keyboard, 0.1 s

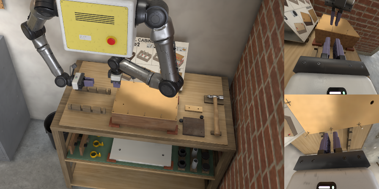R -77 1242 1248, 1 100 0, -11 0 -99, 12. L -226 1259 1274, 99 -4 -11, -11 -2 -99, 13. Base. Camera 1416, 4 73 69, 100 -5 0

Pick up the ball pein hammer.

R> d19 r3 e3
